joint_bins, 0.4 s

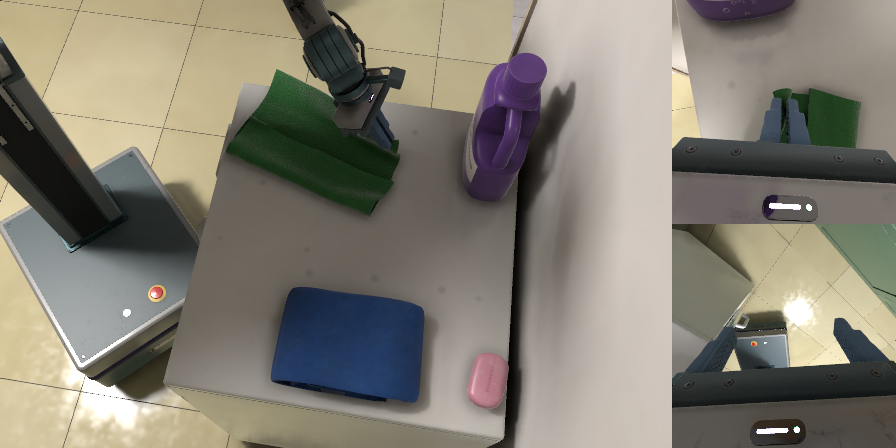R joints 47 0 67 0 -114 0, 724 -239 1085, 0 0 -100, 0 -100 0, 110. L joints -16 47 105 23 -63 48, 460 539 928, 43 25 -87, 51 -86 0, 6. Torso joints 931. Camera 902 110 1922, -33 24 -91, 59 81 0

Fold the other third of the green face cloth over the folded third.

128 128 128 128 128 128 255 148 90 124 102 110 109 17 128
